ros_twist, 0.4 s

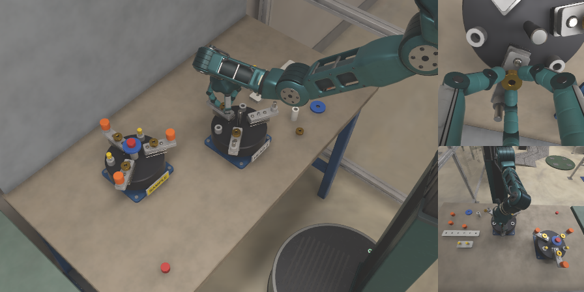R 563 -57 137, 0 -1 -100, 38 92 -1, 22, tips 0 -17 151, 16 9 152, -19 11 152. Camera 120 824 1221, 28 -53 -80, -88 -47 1

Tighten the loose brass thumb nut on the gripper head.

twist: {linear: {x: 0.000, y: 0.000, z: 0.000}, angular: {x: 0.00, y: 0.00, z: 0.00}}
gripper: {position: 0.030}
thumb: {thumb_x: 0.000, thumb_y: -0.039, thumb_z: 0.013}
index: {index_x: 0.050, index_y: 0.027, index_z: 0.022}
middle: {middle_x: -0.051, middle_y: 0.030, middle_z: 0.024}
